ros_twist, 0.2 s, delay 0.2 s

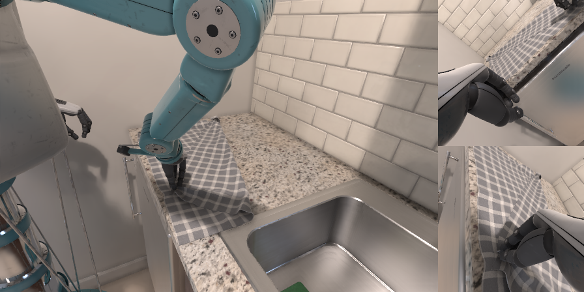R 235 -359 928, -1 0 -100, 100 7 -1, 0, tips 14 40 125, 23 51 126, 5 51 126. L 308 32 976, 12 -13 -98, -66 73 -18, 10, tips 15 -34 124, 21 -59 125, 4 -60 125. Camera -243 -619 1324, 85 25 -46, 30 -95 5

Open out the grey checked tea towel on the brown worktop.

right_twist: {linear: {x: 0.009, y: 0.001, z: 0.040}, angular: {x: 0.01, y: -0.03, z: 0.00}}
right_gripper: {position: 0.000}
right_thumb: {thumb_x: 0.000, thumb_y: 0.000, thumb_z: 0.000}
right_index: {index_x: 0.000, index_y: 0.000, index_z: 0.000}
right_middle: {middle_x: 0.000, middle_y: 0.000, middle_z: 0.000}
left_twist: {linear: {x: 0.000, y: 0.000, z: 0.000}, angular: {x: 0.00, y: 0.00, z: 0.00}}
left_gripper: {position: 0.010}
left_thumb: {thumb_x: 0.000, thumb_y: 0.000, thumb_z: 0.000}
left_index: {index_x: 0.000, index_y: 0.000, index_z: 0.000}
left_middle: {middle_x: 0.000, middle_y: 0.000, middle_z: 0.000}
